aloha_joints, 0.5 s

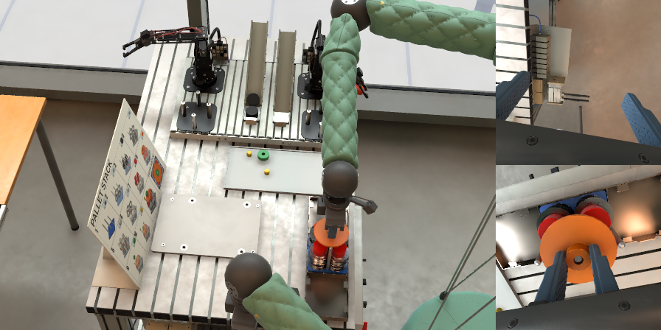R joints 84 20 -104 117 77 -78 92, 559 93 113, 0 0 -100, -11 99 0, 27. L joints 66 71 -62 110 84 -97 37, 697 482 277, 0 0 -100, 0 100 0, 110. Torso joints 781. Base. Camera 566 1105 1601, 13 -61 -78, -98 -20 0
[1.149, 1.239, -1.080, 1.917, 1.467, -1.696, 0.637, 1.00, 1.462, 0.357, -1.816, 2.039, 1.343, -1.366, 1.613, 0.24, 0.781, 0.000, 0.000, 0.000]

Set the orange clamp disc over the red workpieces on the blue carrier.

[1.148, 1.239, -1.080, 1.917, 1.467, -1.696, 0.637, 1.00, 1.438, 0.354, -1.832, 2.026, 1.312, -1.353, 1.612, 0.00, 0.782, 0.000, 0.000, 0.000]
